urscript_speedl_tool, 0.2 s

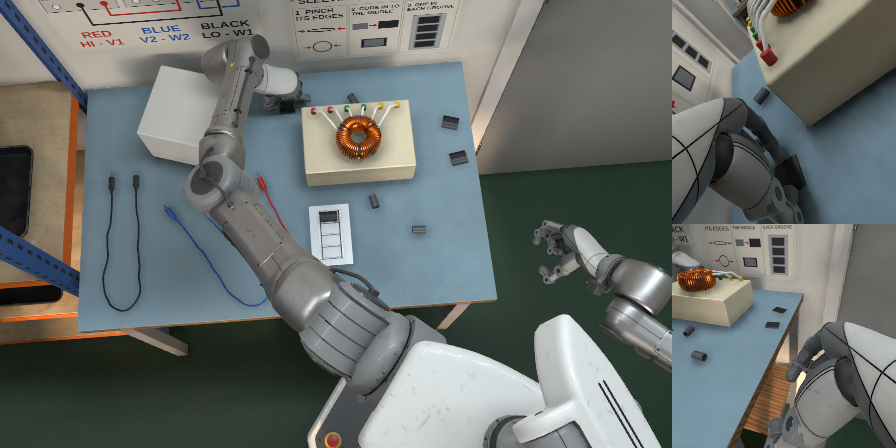R 383 1290 334, -58 82 -4, -7 0 100, 27, tips 15 21 122, 17 81 123, 7 47 80, -11 43 71. L -143 1377 723, 0 100 6, -99 0 -12, 16, tips 16 -28 122, 18 -73 123, 7 -48 72, -11 -45 64. Base. Camera 1382, -2 95 30, 100 2 0

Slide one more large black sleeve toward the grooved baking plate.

speedl(in_tool([0.000, 0.000, 0.000, 0.00, 0.00, 0.00]), a=5) # right
rq_move(190) # right
set_thumb([0.000, 0.000, 0.000]) # right
set_index([0.000, 0.000, 0.000]) # right
set_middle([0.000, 0.000, 0.000]) # right
set_ring([0.000, 0.000, 0.000]) # right
speedl(in_tool([0.000, 0.000, 0.000, 0.00, 0.00, 0.00]), a=5) # left
rq_move(213) # left
set_thumb([0.000, 0.008, 0.000]) # left
set_index([0.000, -0.007, 0.000]) # left
set_middle([0.000, 0.000, 0.000]) # left
set_ring([0.000, 0.000, 0.000]) # left
set_base([0.000, 0.000, 0.00])
